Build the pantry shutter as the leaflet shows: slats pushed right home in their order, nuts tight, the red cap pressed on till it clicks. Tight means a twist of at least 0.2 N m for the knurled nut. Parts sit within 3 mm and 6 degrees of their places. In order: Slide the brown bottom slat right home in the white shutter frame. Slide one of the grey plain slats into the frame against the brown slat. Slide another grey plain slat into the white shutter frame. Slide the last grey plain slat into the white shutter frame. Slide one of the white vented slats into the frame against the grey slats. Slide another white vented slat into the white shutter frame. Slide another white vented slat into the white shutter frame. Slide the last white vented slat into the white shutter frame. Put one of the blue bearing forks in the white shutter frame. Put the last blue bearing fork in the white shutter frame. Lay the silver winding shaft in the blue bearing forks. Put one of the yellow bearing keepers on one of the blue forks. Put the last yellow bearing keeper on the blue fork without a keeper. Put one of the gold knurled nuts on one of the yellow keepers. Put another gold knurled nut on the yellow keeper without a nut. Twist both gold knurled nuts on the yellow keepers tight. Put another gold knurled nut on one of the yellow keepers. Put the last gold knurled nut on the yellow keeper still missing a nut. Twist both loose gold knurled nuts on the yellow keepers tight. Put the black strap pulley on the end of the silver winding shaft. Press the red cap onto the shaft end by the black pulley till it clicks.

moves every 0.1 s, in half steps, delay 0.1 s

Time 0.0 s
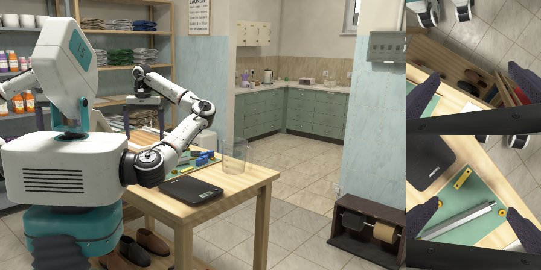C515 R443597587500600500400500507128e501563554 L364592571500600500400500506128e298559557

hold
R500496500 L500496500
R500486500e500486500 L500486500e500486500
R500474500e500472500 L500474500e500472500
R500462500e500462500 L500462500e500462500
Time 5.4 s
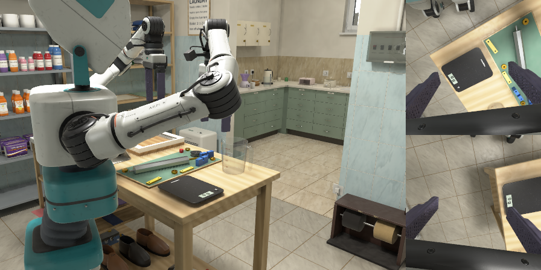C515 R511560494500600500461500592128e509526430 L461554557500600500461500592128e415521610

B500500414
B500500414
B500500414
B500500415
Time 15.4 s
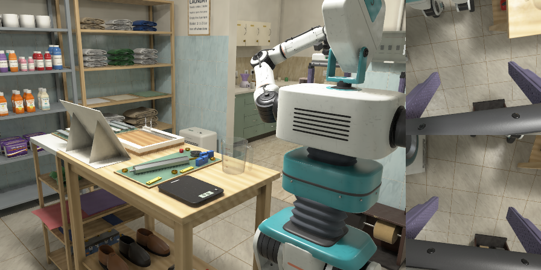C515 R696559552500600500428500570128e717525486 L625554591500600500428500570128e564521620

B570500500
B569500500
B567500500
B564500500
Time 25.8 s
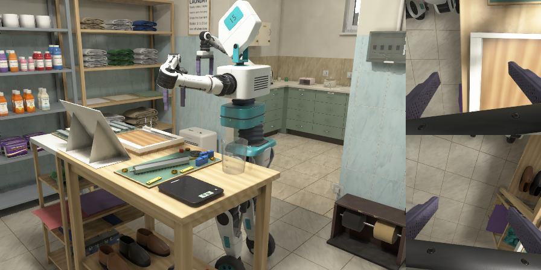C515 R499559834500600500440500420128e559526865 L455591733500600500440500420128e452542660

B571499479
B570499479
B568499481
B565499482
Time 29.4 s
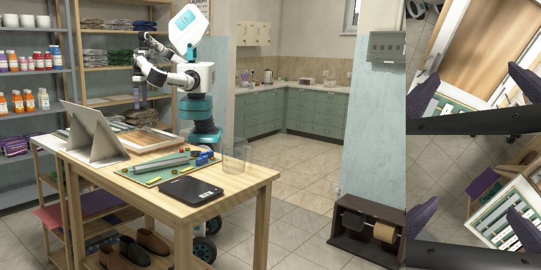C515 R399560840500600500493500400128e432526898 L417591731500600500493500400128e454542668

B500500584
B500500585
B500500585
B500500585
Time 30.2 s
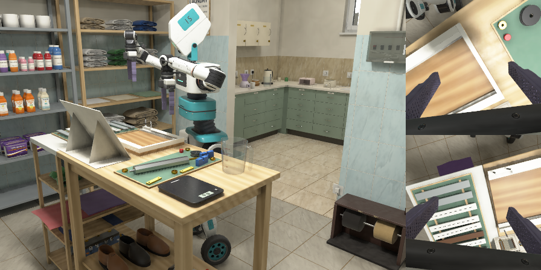C515 R391560787500600500540500408128e395526858 L458591700500600500540500409128e515542660

B500500579
B500500576
B500500574
B500500571
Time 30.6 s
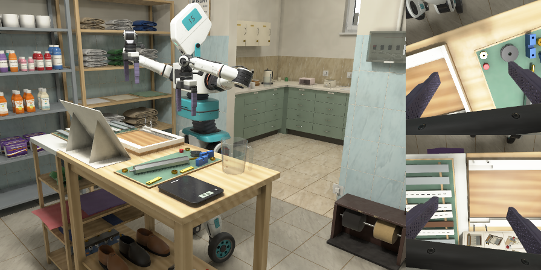C515 R397560761500600500561500421128e384526830 L482591692500600500561500421128e548542668

B500500568
B500500564
B500500560
L498500500 B500500555
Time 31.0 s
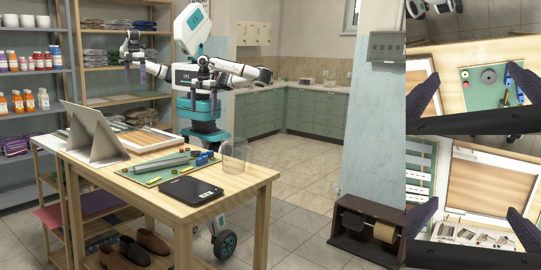C515 R406560741500600500576500435128e380526805 L504591691500600500576500435128e574542681

B500500551
B500500546
B500500541
B500500536
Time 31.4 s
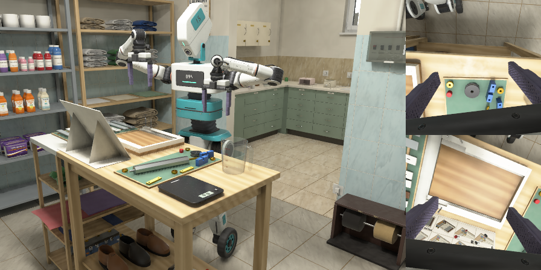C515 R416560727500600500585500447128e380526786 L520591692500600500585500447128e591542693

R498500500 B500500531
B500500526
B500500520
B500500515
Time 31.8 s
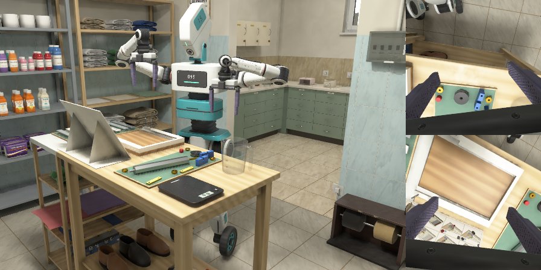C515 R422559720500600500589500455128e381526774 L529591694500600500589500455128e601542703

R498500502 L498500498 B500500509
hold
L498500500
hold
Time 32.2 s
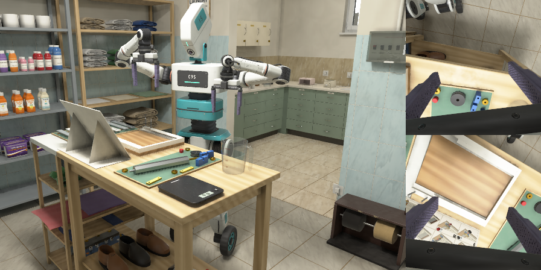C515 R424560719500600500590500457128e382526771 L532591695500600500590500457128e604542706

hold
R498502500
R489508505500506500500e492496515
R475518511500514500500e484490532
R460526517500522500500e478486549
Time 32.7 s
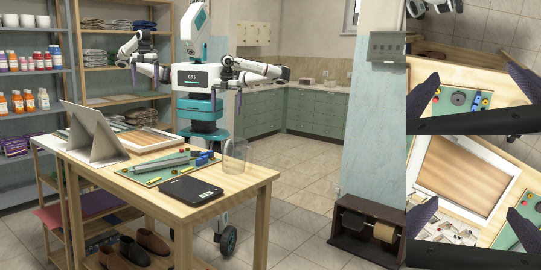C515 R423560719500600500589500455128e381525772 L531591695500600500590500457128e604542706

R450534520500528500500e474490557
R443540525500534500500e473494564
R437542526500536500500e473496566
R435544526500536500500e473510560
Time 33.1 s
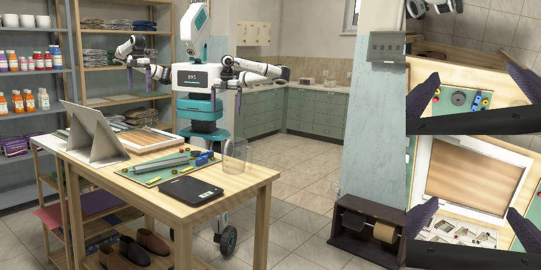C515 R411569724500600500576500435128e374523788 L531591695500600500590500457128e604542706

R435544526500536500460e474524553
R435546528500536500460e476530549
R435544528500538500460
R437544528500538500500
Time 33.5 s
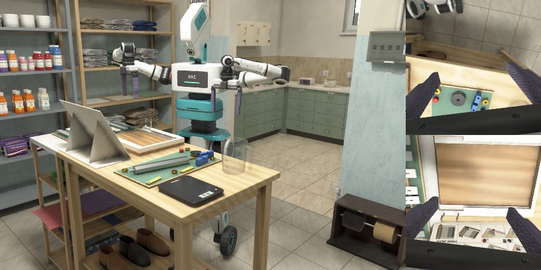C515 R398577729500600500558500419128e370528797 L531591695500600500590500457128e604542706

R437544526500536502460
R435546526500536502460
R435546526500536500460
R435546528500536500460
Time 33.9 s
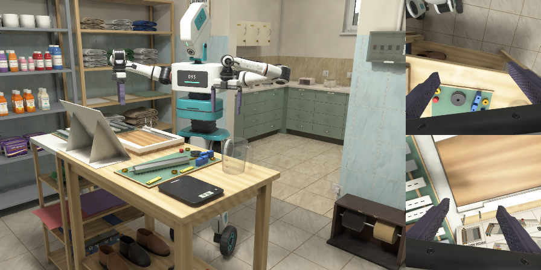C515 R384587735500600500533500406088e366535807 L531591695500600500590500457128e604542706

R435544526500536502460
R435544526500536502462
R435544528500536500500e498518534
R435544528500536500500
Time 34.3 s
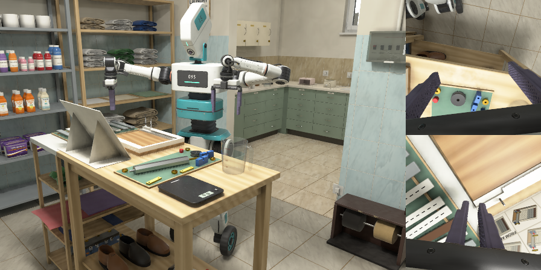C515 R368599742500600500502500400010e365542817 L531591695500600500590500457128e604541706

R437544526500538500500
R437546526500538502500
R435544526500536502500
R435544528500536500500
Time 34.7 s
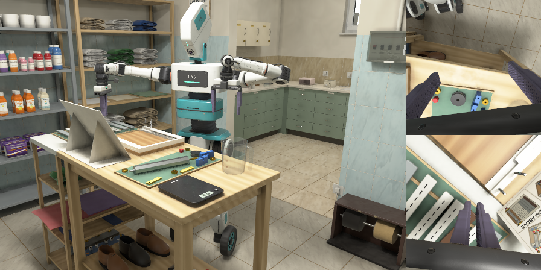C515 R355607747500600500477500403010e364545821 L531591695500600500590500457128e604541706

R435546528500536500500
R435546526500536502500
R437544526500536502500
R440540523500534502500
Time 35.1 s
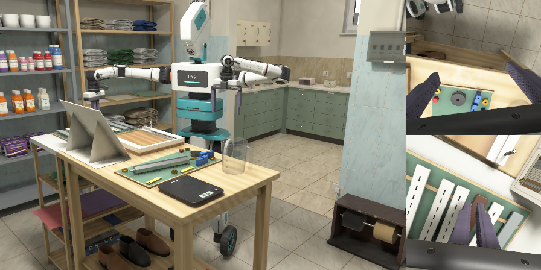C515 R341617753501600500451501413010e364548823 L531591695500600500590500457128e604541706

R446536522500530502500
R458530517498524502500
R469522512498518502500
R483510506
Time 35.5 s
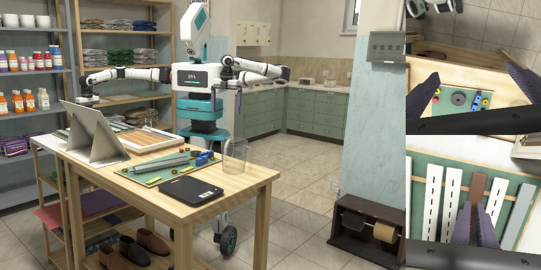C515 R329626758500600500431500427010e364551823 L531591695500600500590500457128e604541706

R494502501500502500500
R500500500
hold
hold
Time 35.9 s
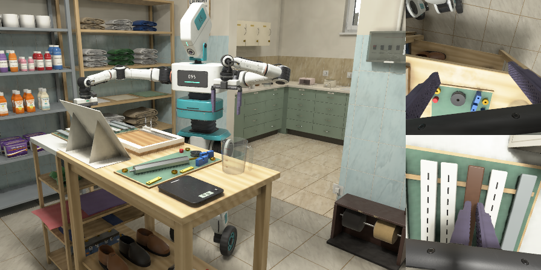C515 R327627758500600500430500429010e364551823 L531591695500600500590500457128e604541706

hold
R489502489e498492480
R477506478
R468514469
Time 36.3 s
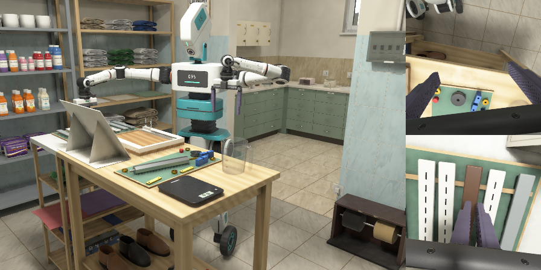C515 R325627756500600500430500429010e364550819 L531591695500600500590500457128e604541706

R466526468
R475532477
R487532489
R496524496
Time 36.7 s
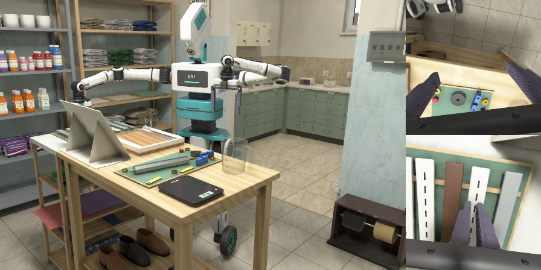C515 R320633751501600500430501429010e363551811 L531591695500600500590500457128e604541706

R498516498
R498508498
R496504496
R496502496
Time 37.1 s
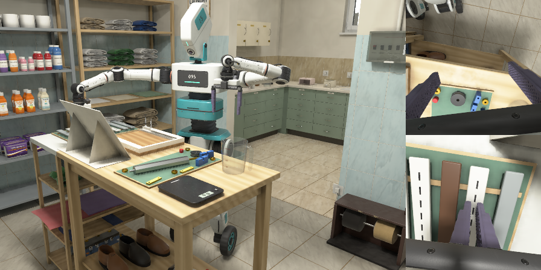C515 R319635751500600500430500429010e364552809 L532591695500600500590500457128e604541706

R500496500500500500528
R505490505
R509482511
R523482523
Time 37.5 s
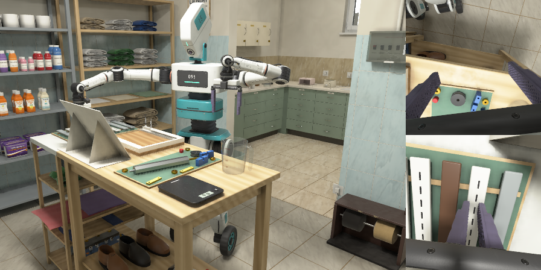C515 R320634751500600500430500429027e363552810 L531591695500600500590500457128e604541706

R534484534
R536490536
R530494529500500500500
R516498516
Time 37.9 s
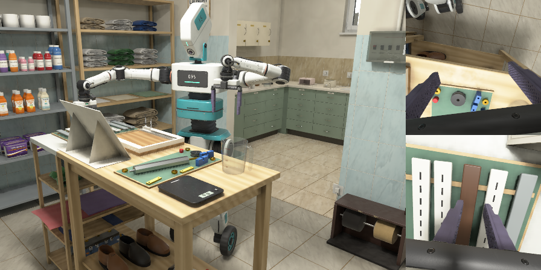C515 R327631758499600500430499429038e364551823 L531591695500600500590500457128e604541706

R505500505
hold
hold
R500516502
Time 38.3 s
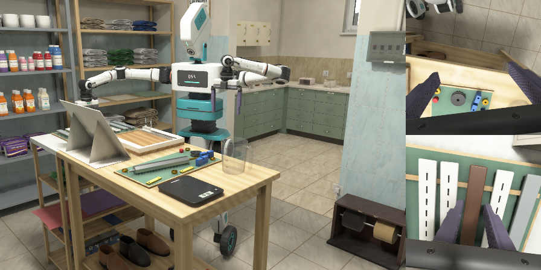C515 R328631759500600500430500429038e364551824 L531591695500600500590500457128e604541706

R500530502
R500536500
R500532500
R500520500
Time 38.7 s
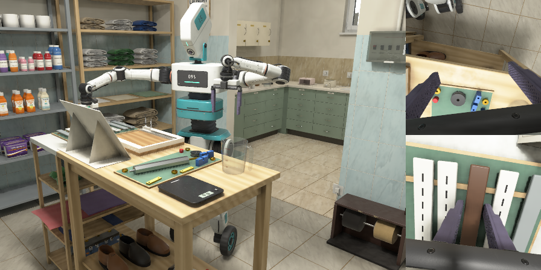C515 R328637759500600500430500429038e364552823 L531591695500600500590500457128e604541706

hold
hold
R502498500500500500486
hold
R500500500
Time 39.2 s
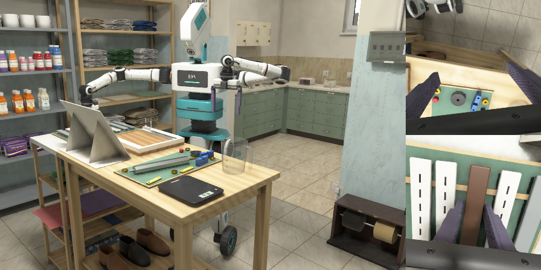C515 R328638759500600500430500429038e364553823 L531591695500600500590500457128e604541706

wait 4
R500500500500500500490
hold
hold
R500486500
R500472500
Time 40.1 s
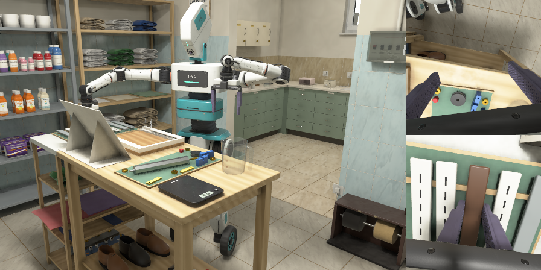C515 R328638759500600500430500429032e364553823 L531591695500600500590500457128e604541706

R504466498500508500500
R512466497502518500500
R521460491502526500500
R531454488500532500500e503484508
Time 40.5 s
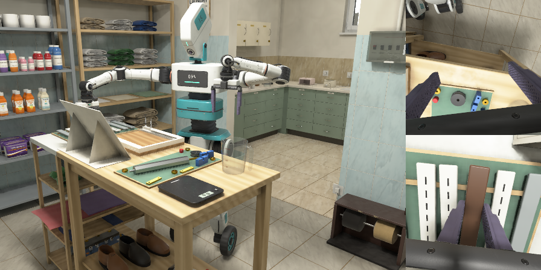C515 R329632759500600500425500434032e364552824 L531591695500600500590500457128e604541706

R539452487500536498500
R545452485500538498500
R548456482500538500500
R548460482500538500500
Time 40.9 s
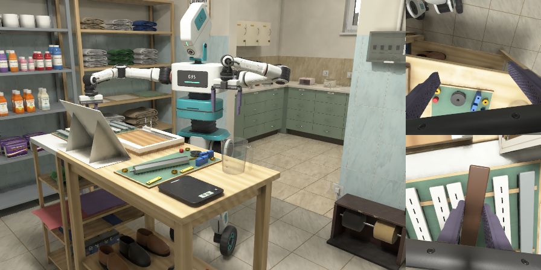C515 R337621756500600500410500456032e365549826 L531591695500600500590500457128e604541706

R550462482500538498500
R554464482500538498500
R556468479502538500500
R558474479502538500500
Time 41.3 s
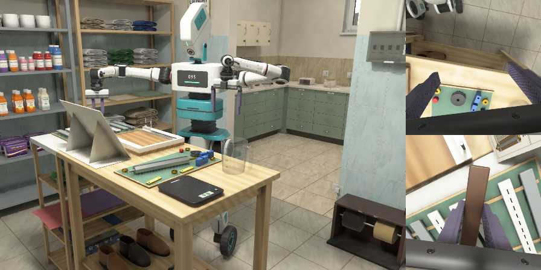C515 R348613752500600500401500483032e365548826 L531591695500600500590500457128e604541706

R560480479500540498500
R560486479500540498500
R560496479500538500500
R562506479500538500500e500486480
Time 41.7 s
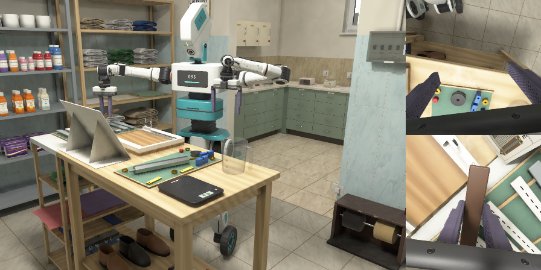C515 R361608747500600500401500513032e365546822 L531591695500600500590500457128e604541706

R560518479500538498500
R552532482500538498500
R543546485500540498500
R531554488500540500500
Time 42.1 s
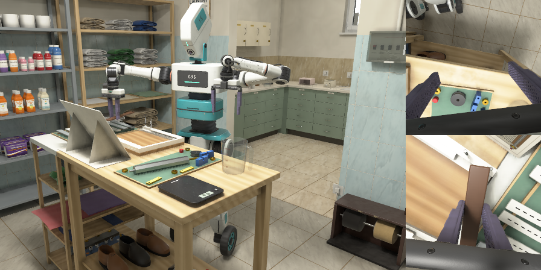C515 R374612743500600500409500541032e364544817 L531591695500600500590500457128e604541706

R521556491498536500500
R514554496498532500500
R506546499500526500500
R502534500500520500500
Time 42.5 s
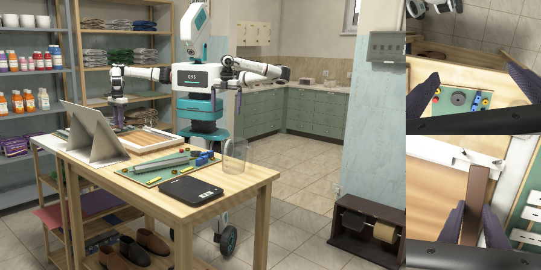C515 R379625741500600500425500566032e364547814 L531591695500600500590500457128e604541706

R500516498
R500504500
hold
hold
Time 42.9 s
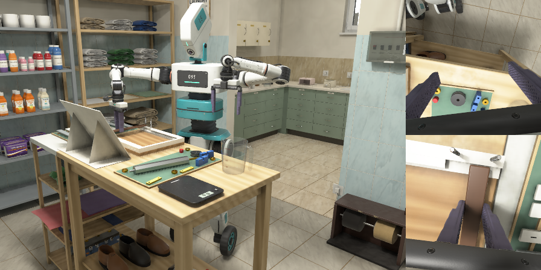C515 R379629741500600500430500571032e364548813 L531591695500600500590500457128e604542706

R500514500500502498500
R502526498
R502526498
R504518496
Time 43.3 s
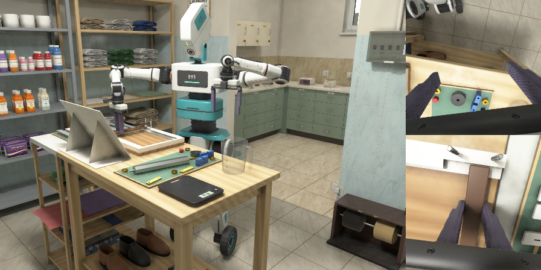C515 R379632741501600500430501572032e364548813 L531591695500600500590500457128e604542706

R513512488e501494478
R522508477
R532504466
R542502459
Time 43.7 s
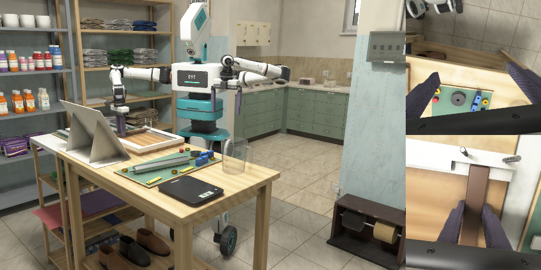C515 R383635737500600500430500572032e364548809 L531591695500600500590500457128e604542706

R549500450
R556500443
R567500434
R574500427e531490406
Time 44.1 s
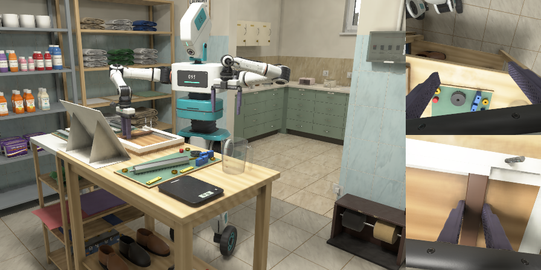C515 R396635724500600500430500572032e367547790 L531591695500600500590500457128e604541706

R576500423
R574500423
R576500423
R576500425
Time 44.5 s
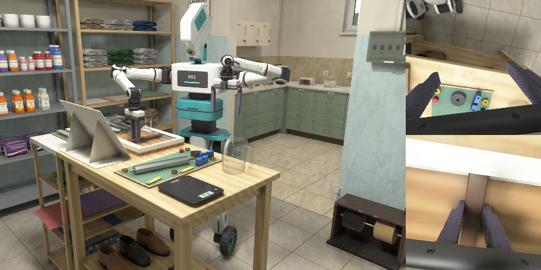C515 R411635709500600501430500572032e374546774 L531591695500600500590500457128e603542705

R572500427
R565500434
R552500448
R538500459
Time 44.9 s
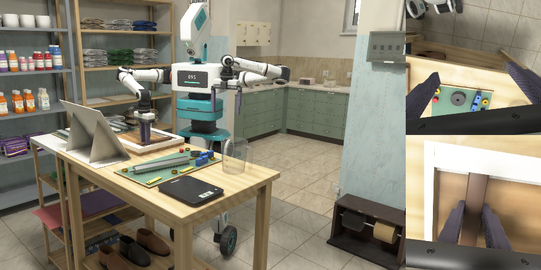C515 R426635694500600501430500572032e387548757 L531591695500600500590500457128e603542705

R525500473
R516500484498500500514
R507500491498500500506
hold
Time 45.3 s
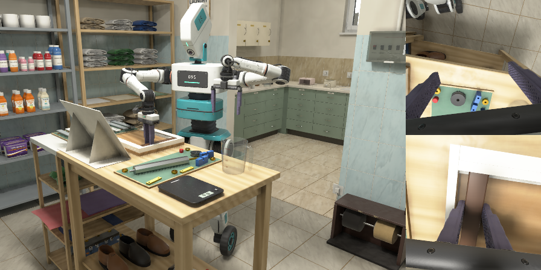C515 R431635689501600500430500572038e393549751 L531591695500600500590500457128e604542705

hold
hold
hold
hold
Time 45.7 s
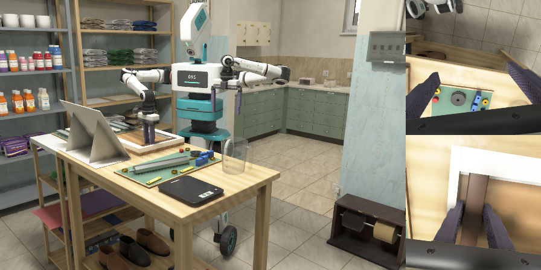C515 R431635688501600500430500572038e393549751 L531591695500600500590500457128e604542706

hold
R500486500
R498470502
R493460507500494500500
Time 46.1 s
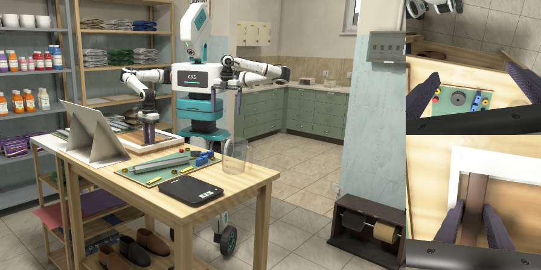C515 R431632689500600499430501572038e393548752 L531591695500600500590500457128e604542706

R484458516500488500500
R466460534502482500500
R448464552502476500500
R433472564500470500500e442474569
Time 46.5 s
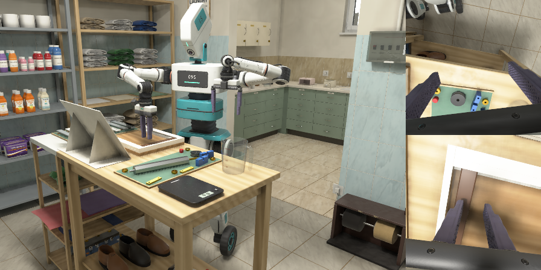C515 R424623696500600500421500562038e385543759 L531591695500600500590500457128e604542706

R426478569500468500505e441484577
R422484572502470500500e445494581
R418490570502470500500
R415494568502468502500
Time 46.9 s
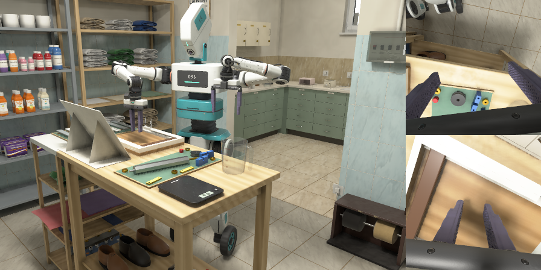C515 R407619711501600499409501541038e373541778 L531591695500600500590500457128e604542706

R413496567502468502500
R413498565502468500500
R411500563500468500500
R408502559500468502500
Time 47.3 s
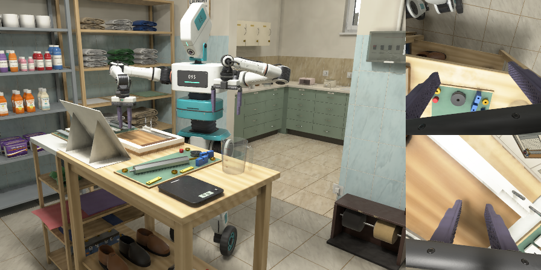C515 R390619723501600500402501521043e367543792 L531591695500600500590500457128e604542706

R408504557502468502500e490508568
R406506553502470500500
R405506549500468500500
R403510548500468502500
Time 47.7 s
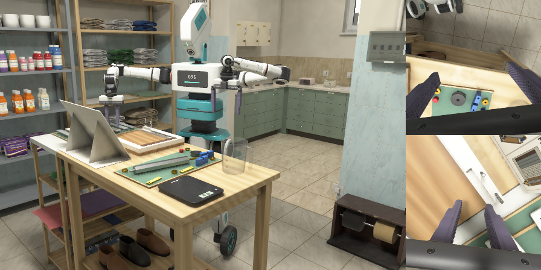C515 R369620736501600500400501497043e364546809 L531591695500600500590500457128e604542706

R402510544502468502500
R400510540502468502500
R399512536500468502500
R397514532500468502500
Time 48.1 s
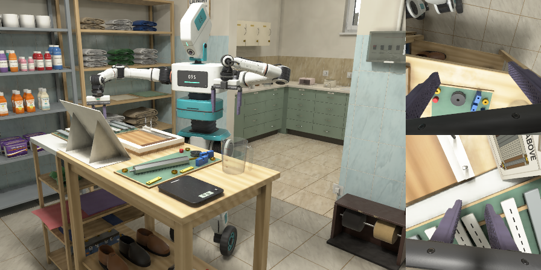C515 R348622745501600500404501473043e364549818 L531591695500600500590500457128e604542706

R396514526500468502500e498500486
R396516522500468502500e499496476
R395516518500468502500
R401516516500470502500
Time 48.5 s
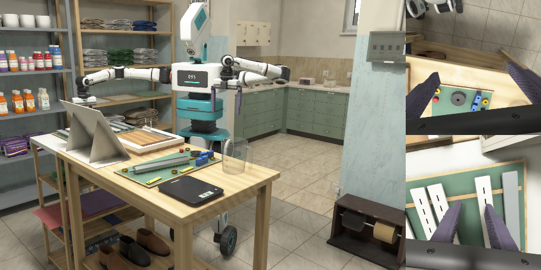C515 R325625751501600500413501451043e364549816 L531591695500600500590500457128e604541706

R411516510498472502500
R428512506498478502500
R448508502500484502500
R472506499
